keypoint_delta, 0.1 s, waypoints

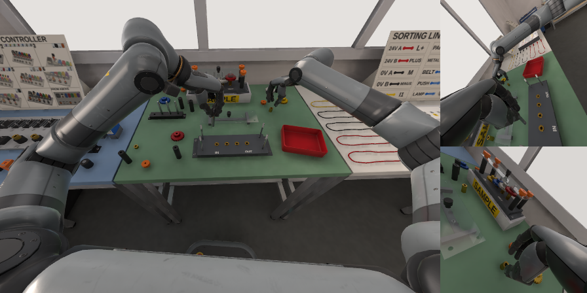R 241 390 575, 0 100 -1, -43 1 90, 21, tips 17 28 123, 25 66 125, 6 65 124, -13 40 67. L -24 281 357, 8 100 4, -86 9 -50, 0, tips 17 -43 123, 24 -58 125, 6 -51 123, -13 -42 58. Base. Camera 1251, 0 78 62, 100 0 0

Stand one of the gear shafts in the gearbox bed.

R500500500501500497497500505t500500500i500500500m500500500r500500500 L505567496503501499503501499t501496499i500506497m500500500r500500500 B500500500
